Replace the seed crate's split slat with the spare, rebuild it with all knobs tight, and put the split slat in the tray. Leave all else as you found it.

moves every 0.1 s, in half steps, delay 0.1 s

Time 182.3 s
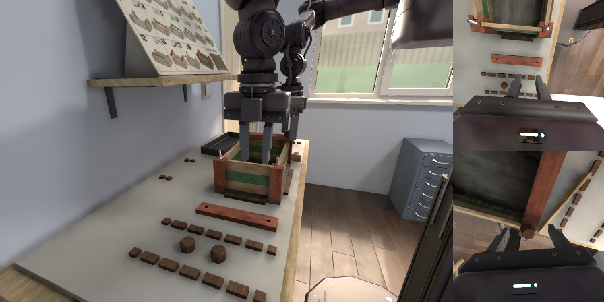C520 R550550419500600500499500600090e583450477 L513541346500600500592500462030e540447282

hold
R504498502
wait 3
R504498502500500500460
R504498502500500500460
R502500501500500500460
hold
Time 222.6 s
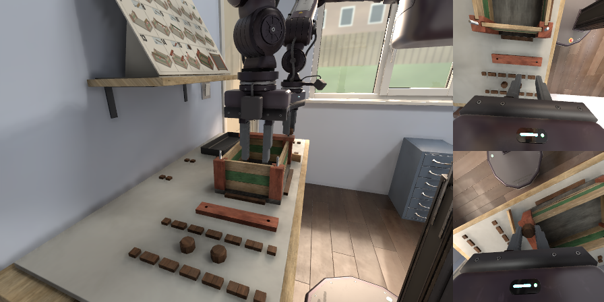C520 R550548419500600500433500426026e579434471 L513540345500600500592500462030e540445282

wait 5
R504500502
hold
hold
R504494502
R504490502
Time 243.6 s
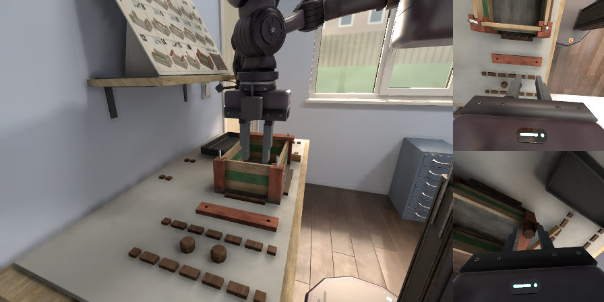C520 R516550433500600500495500600038e577453465 L513540345500600500592500462030e540445282

R504498502500598500500e503520495
R504500502500578500500
R505498503500556500500
R506498501500528500500
hold
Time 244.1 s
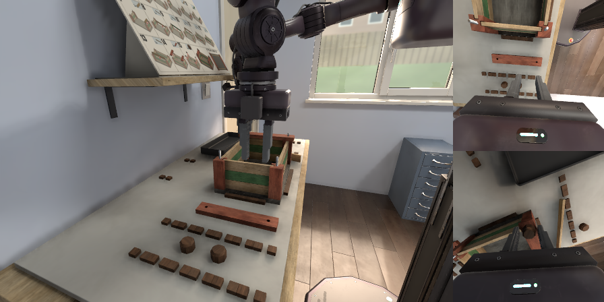C520 R515550433501600500568500574038e578459465 L513540345500600500592500462030e540445282

hold
R502498501501500503462
hold
R504498502500500500500
hold
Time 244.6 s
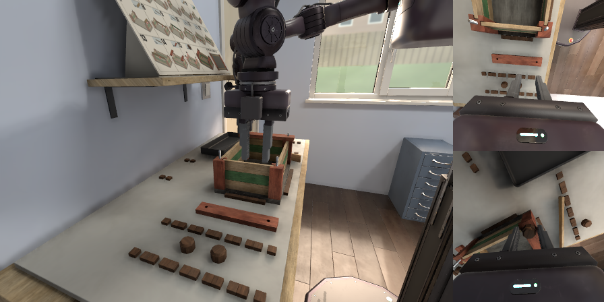C520 R515550433500600500570500571038e578459465 L513540345500600500592500462030e540445282

hold
hold
R503498499500494500500
R503498499500476500500
R503498499500452500500
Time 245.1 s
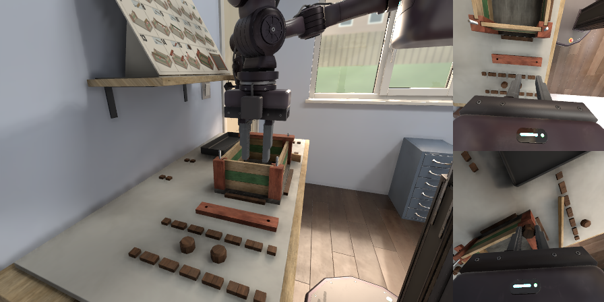C520 R515550433500600500569500572026e578459465 L513540346500600500592500462030e540445282

R503498499500426500500
R503498499500406500500e493476492
R503498499500398500500e491474491
R503498499500396500500e492476490
R503498499500398500500e492476488
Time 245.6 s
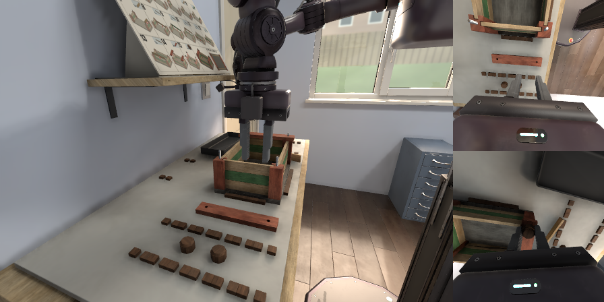C520 R515550433500600500504500600026e577454465 L513540346500600500592500462030e540445282

R503498499500398500500e493476486
R503498499500396500500e491476485
R503498499500396500500e491476485
R503500499500398500500e492476483
R503500499500404500500
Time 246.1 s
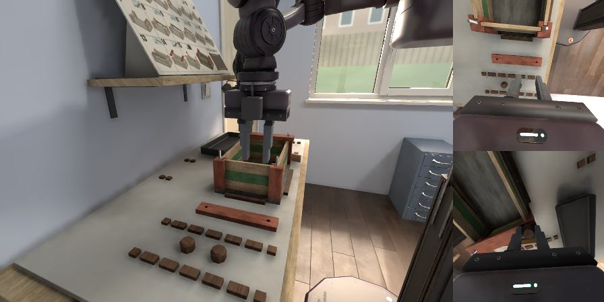C520 R516550433500600500419500559026e575447463 L513540346500600500592500462030e540445282

R503500499500422500500
R503500499500444500500
R503500499500470500500
hold
hold
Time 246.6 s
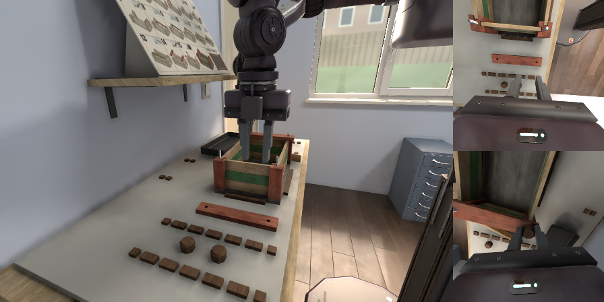C520 R516550433500600500400500499026e574442461 L513540346500600500592500462030e540445282

R504498502500500500500 L502496501
hold
hold
hold
R504498502500500500500 L504496500
hold
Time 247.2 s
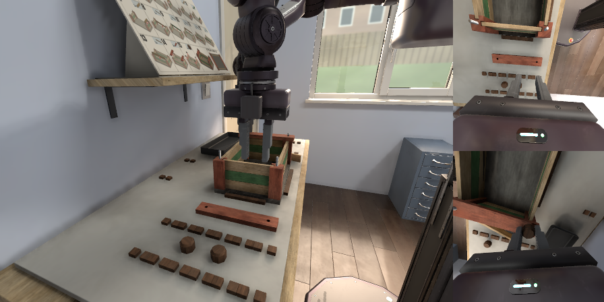C520 R516550433500600500400500498026e574442461 L513540346500600500592500462030e540445282

hold
hold
R504498502500500500515
R504498502500500500512
hold
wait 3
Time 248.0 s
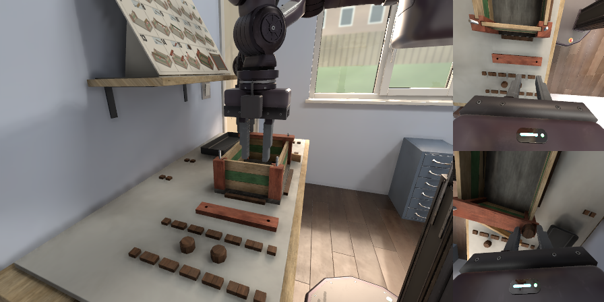C520 R516550433500600500400500498038e574442461 L513540345500600500592500462030e540444282

hold
R504498500500518500500
R504498500500540500500
R504498502500566500500
R504498502500588500500
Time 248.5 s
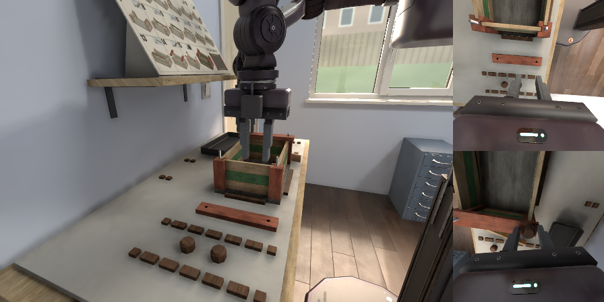C520 R516550433500600500402500519038e575443462 L513540345500600500592500462030e540444282

R504500502500598500500
R504500502500602500500e503526499
R504498502500602500500e503524499
R503498499500602500500e503526497
R503498499500602500500e503526497
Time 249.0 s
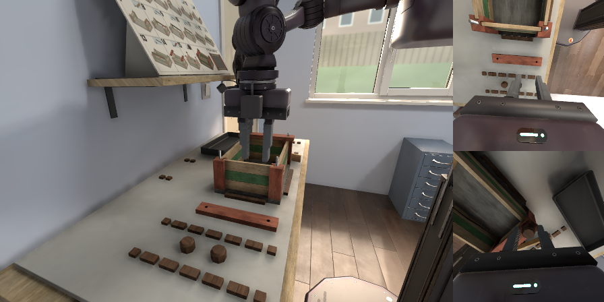C520 R515549433500600500458500591038e576450464 L513540345500600500592500462030e540445282

R504498500500602500500e503524497
R506500501500602500500e503526497
R504498502500602500500e503524495
R504500502500588500500e503520495 L504500502
R504498502500566500500e501514494
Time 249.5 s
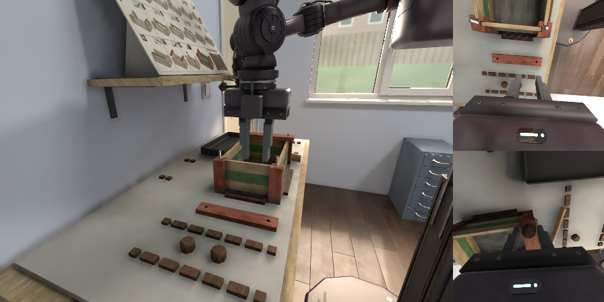C520 R515549433501600500551500586038e578457465 L513540345500600500592500462030e540445282

R504498502502538501500e499508493
Re499502493
R504498500
hold
hold
R504498502499500502462
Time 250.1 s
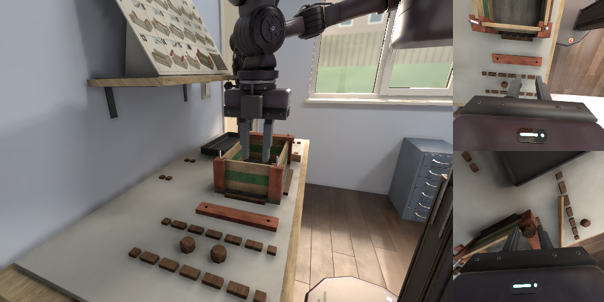C520 R515549433500600501570499571038e578459465 L513540346500600500592500462030e540445282

hold
hold
hold
hold
hold
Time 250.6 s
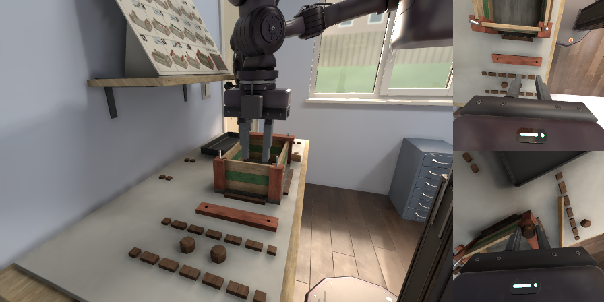C520 R515549433500600500570500571027e578459466 L513540346500600500592500462030e540445282

R504498500500494500500
R504498500500474500500
R504498500500450500500
R504498500500424500500
R504498500500406500500
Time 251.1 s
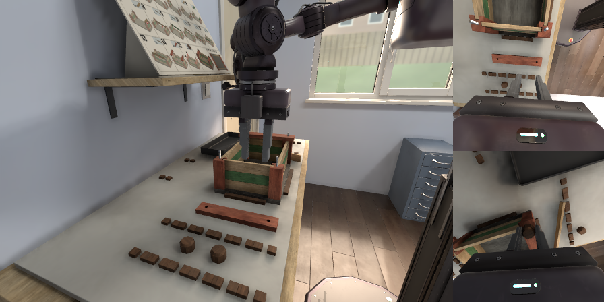C520 R515549433500600500554500584026e578458466 L513540346500600500592500462030e540445282

R504498500500398500500e489474486
R504498500500398500500
R504498500500398500500
R504498502501396498500
R504498502500396500500
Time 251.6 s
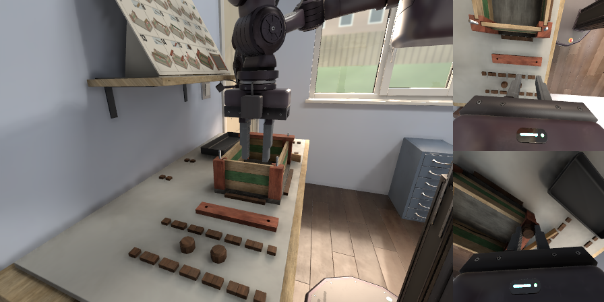C520 R515549433500600500464500593026e577452465 L513540345500600500592500462030e540444282

R504498502500398500500e490472484
R504498502500398500500e489470482
R504498502500404500500e492478483
R504498502500424500500e494482484
R504500502500448500500
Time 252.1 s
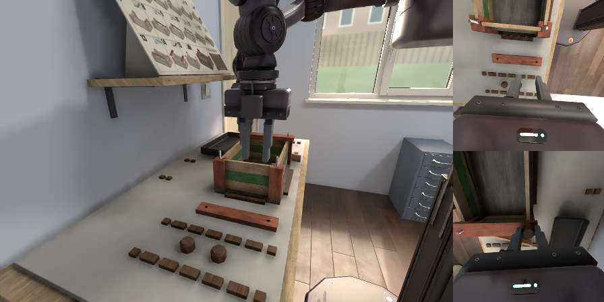C520 R516549433500600500403500523026e575444462 L513540345500600500592500462030e540445282

R504500502500474500500
hold
hold
R504500502500500500515
R504500502500500500512
hold
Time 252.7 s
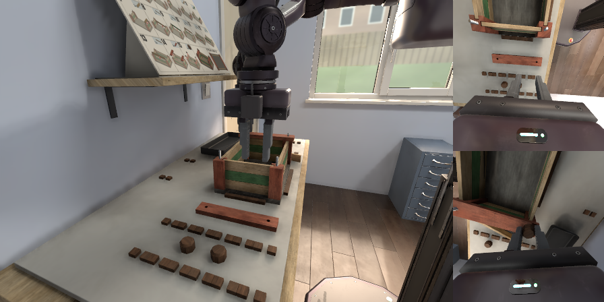C520 R516549433500600500400500499026e574442461 L513540346500600500592500462030e540445282

hold
hold
hold
R504498500500508500500
R504496502500526500500
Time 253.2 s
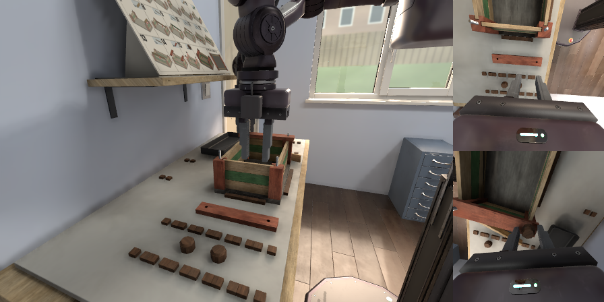C520 R516550433500600500400500500038e574442461 L513540346500600500592500462030e540445282

R504498502499550502500
R504498502501578503500
R504498502500596500500
R504498502500600500500e502526496
R504500502500602500500e502524496
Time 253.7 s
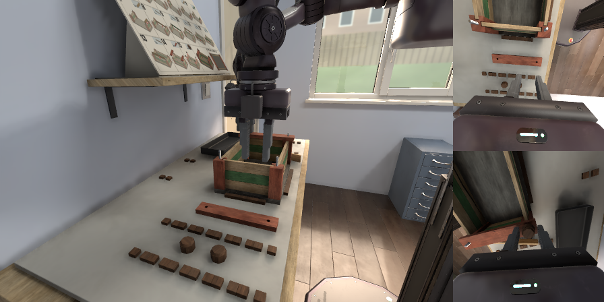C520 R516549433500600500421500561038e576447464 L513540346500600500592500462030e540445282

R503500499500602500500e502528496
R504500500500602500500e502528496
R504498500500602500500
R504498500500602500500
R504500502500602500500
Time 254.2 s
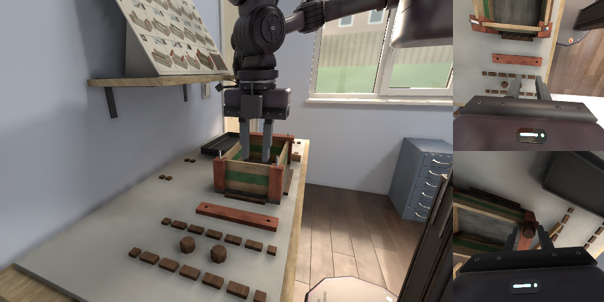C520 R515549433500600500506500600038e577454465 L513540346500600500592500462030e540444282

R504498502500596500500
R504498502500576500500
R504498502500552500500
R504498500499526502500
hold
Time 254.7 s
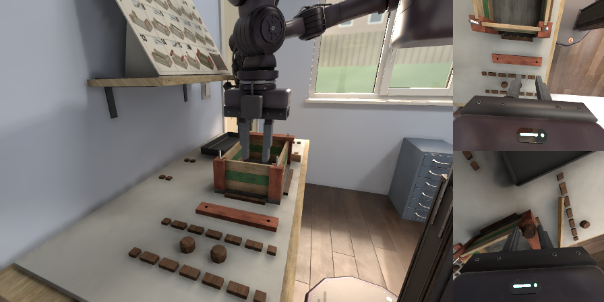C520 R515549433501600500570500572038e578460465 L513540346500600500592500462030e540444282

hold
R503498499500498500462
hold
hold
hold
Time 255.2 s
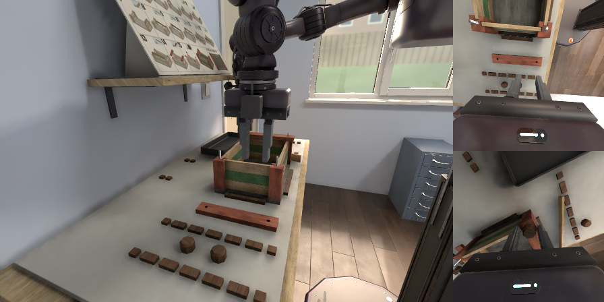C520 R515549433500600500570500571037e578460465 L513540346500600500592500462030e540444282

hold
hold
hold
R504496502500484500500e495490496
R504496502500462500500e494484495
R504496502500436500500e494484495
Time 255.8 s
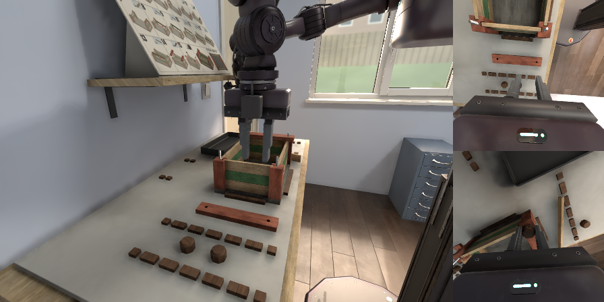C520 R516549433500600500566500575026e578459465 L513540346500600500592500462030e540445282

R504496502500414500500e493480492
R502496501500402500500e490468489
R503496499500398500500e489462486
R504496500500398500500e491468487
R504496502500398500500e492472488
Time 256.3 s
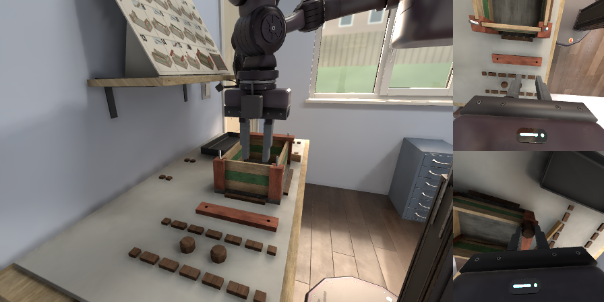C520 R516549433500600500492500600026e576452464 L513540346500600500592500462030e540445282

R504496502500396500500
R504496500500396500500
R504496500500398500500
R504496500500400500500
R504496500500412500500
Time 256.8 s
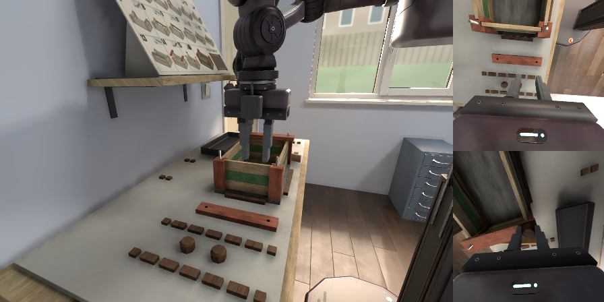C520 R516549433500600500413500549026e575445463 L513540346500600500592500462030e540444282

R504496502500434500500
R504496502500462500500
R504496502500486500500
hold
hold
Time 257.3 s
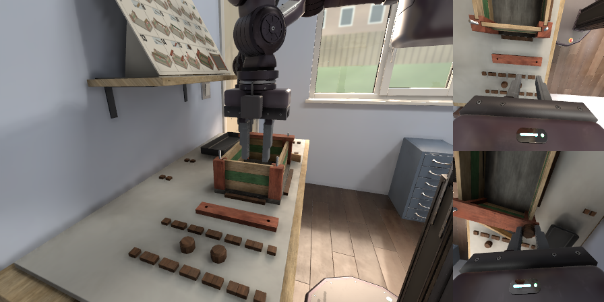C520 R516549433500600500400500499026e574441461 L513540345500600500592500462030e540444282

hold
hold
hold
R504496502500500500500
hold
hold
R504496502500500500514
R504496502500500500512
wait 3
R506498501
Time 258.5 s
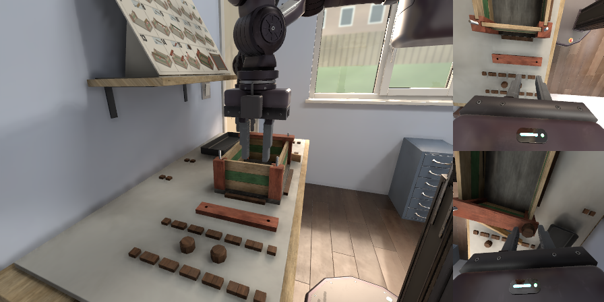C520 R515549433500600500400500499038e574441461 L513540346500600500592500462030e540444282

R506498501500506500500
R504498500500526500500
R504500500500550500500
R504500502500576500500
R504498502500594500500e504526502
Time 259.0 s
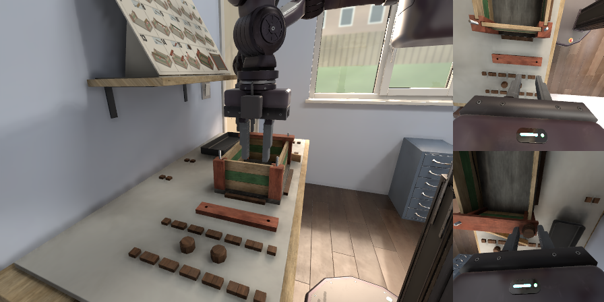C520 R516549433500600500404500527038e575443462 L513540345500600500592500462030e540444282

R504498500500602500500e502524501
R504498502500602500500e504528502
R504498502500602500500e504530500
R504498502500602500500e503526497
R506502501500604500500e503528499
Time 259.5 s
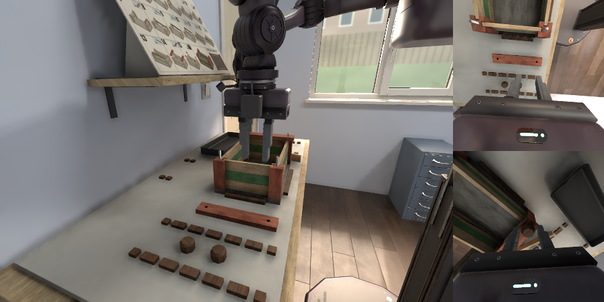C520 R516549433500600500467500595038e576450465 L513540346500600500592500462030e540444282

R504500502500602500500e503526497
R504498500500602500500e503526495
R502498501500596500500e503522495
R504500500500576500500e501518494
R504498500500552500500
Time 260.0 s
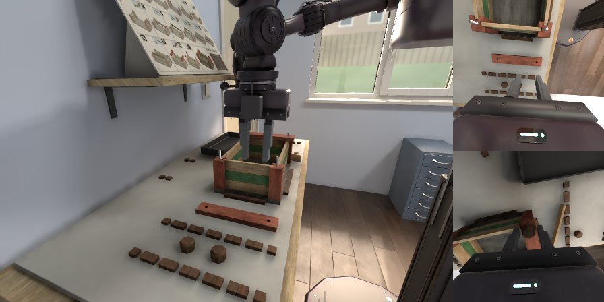C520 R516549433501600500557500582038e578457465 L513540346500600500592500462030e540445282

R504498500500526500500
R504498502
hold
hold
R504498500499498502462
hold
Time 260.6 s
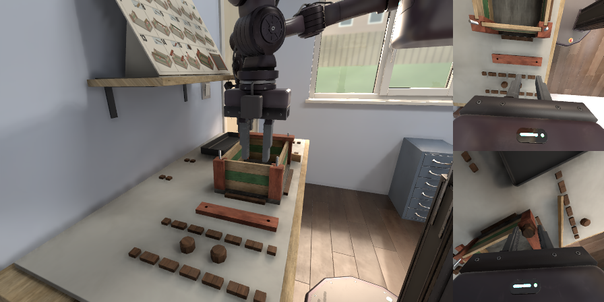C520 R516549433501600500570499571038e578458465 L513540346500600500592500462030e540445282

R504498502500500500500
hold
hold
hold
hold
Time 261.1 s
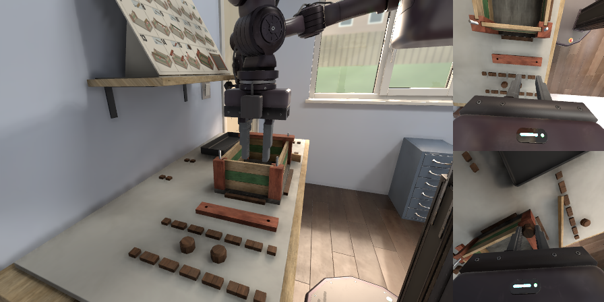C520 R516549433500600500570500571026e578458466 L513540346500600500592500462030e540445282

R504498500500484500500
R504498502500462500500
R504498502500436500500
R504498502500414500500
R504498502500402500500e492474490
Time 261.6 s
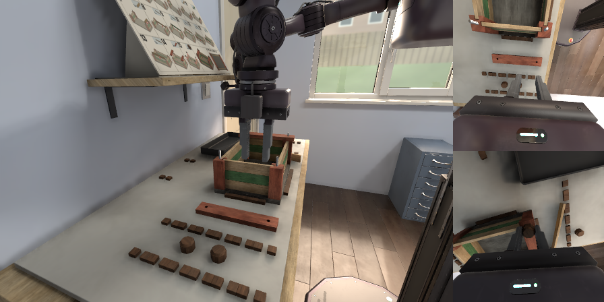C520 R516549433500600500547500588026e578457466 L513540346500600500592500462030e540445282

R504498502500398500500
R504498502500398500500
R504498502499396502500
R504498500499396502500
R504498500500398500500e492472483
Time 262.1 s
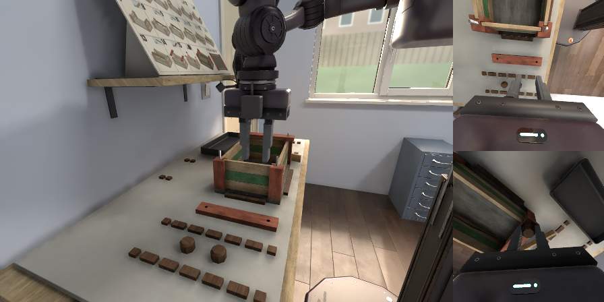C520 R516549433500600500455500589026e576450465 L513540345500600500592500462030e540445282

R504498502500398500500e491470481
R504498502500398500500e492472483
R504500502500412500500e491478485 Le498502504
R504500502500434500500
R504500502500462500500
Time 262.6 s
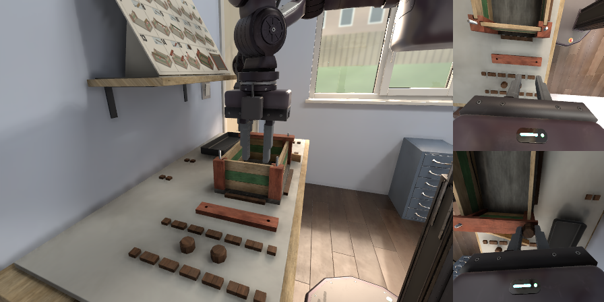C520 R516549433500600500401500516026e575442462 L514540345500600500592500462030e540445282

hold
hold
R504500502500500500514
R504500502500500500512
hold
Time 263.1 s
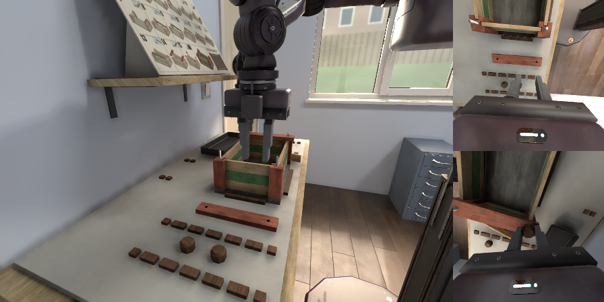C520 R516549433500600500400500499026e574441461 L513540346500600500592500462030e540445282

hold
hold
R504498500499516502500
R504498500499538502500
R504498502500564500500
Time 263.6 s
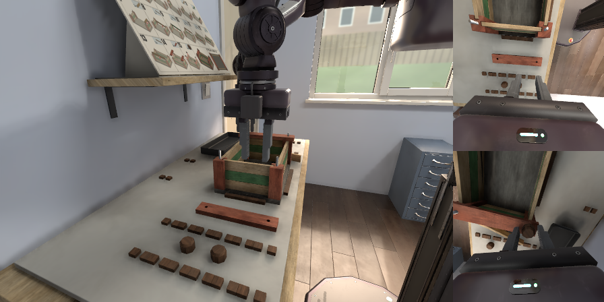C520 R516549433500600500400500508038e575441462 L513540345500600500592500462030e540445282

R503498503500588500500
R504500502500600500500
R504500500500602500500e500526500
R504498502500602500500
R504498500500602500500
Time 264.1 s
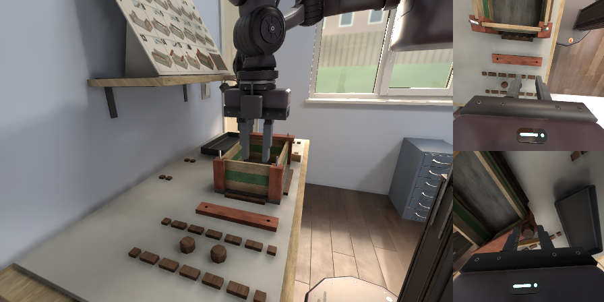C520 R516549433500600500442500581038e576448464 L513540346500600500592500462030e540445282

R504498500500602500500
R504500502500602500500
R504500502500602500500e501522494
R504500502500602500500e501518494
R504498500500588500500
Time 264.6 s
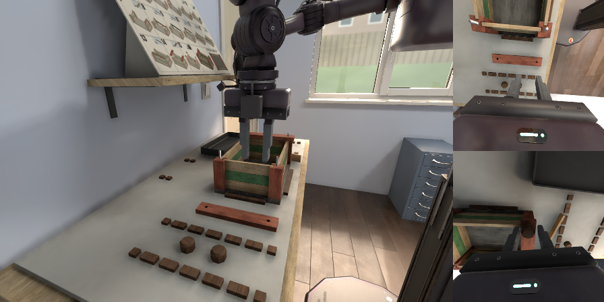C520 R515549433500600500535500594038e577455466 L513540346500600500592500462030e540445282

R504498500500566500500
R502496501500538500500
hold
R504498500
R504498500499500502462
